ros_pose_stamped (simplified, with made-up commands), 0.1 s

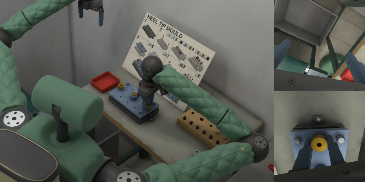R 549 -39 72, -1 0 -100, -100 6 1, 29. L 797 453 189, 0 0 -100, 0 -100 0, 110. Camera -594 -631 1283, 65 37 -66, 54 -84 6
right_pose: {position: {x: 0.5492, y: -0.0387, z: 0.0715}, orientation: {x: 0.687, y: -0.726, z: -0.004, w: 0.004}}
right_gripper: {position: 0.0293}
left_pose: {position: {x: 0.7970, y: 0.4531, z: 0.1891}, orientation: {x: 1.000, y: 0.000, z: -0.001, w: 0.001}}
left_gripper: {position: 0.1100}

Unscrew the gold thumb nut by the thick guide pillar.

right_pose: {position: {x: 0.5490, y: -0.0383, z: 0.0712}, orientation: {x: 0.733, y: -0.680, z: -0.003, w: 0.005}}
right_gripper: {position: 0.0245}
left_pose: {position: {x: 0.7973, y: 0.4531, z: 0.1888}, orientation: {x: 1.000, y: 0.000, z: -0.001, w: 0.000}}
